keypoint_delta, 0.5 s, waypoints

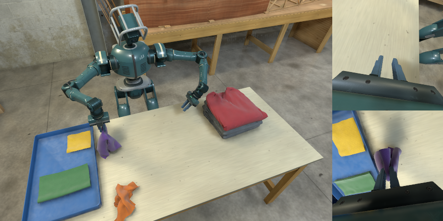R -381 927 779, 0 100 0, 95 0 30, 12. L 133 1032 1076, -61 76 -20, -30 0 95, 26. Base. Camera 1938, 0 70 71, 100 0 0

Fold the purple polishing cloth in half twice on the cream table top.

R521500510502500501494500499 L500500499499501500499501500 B505479501
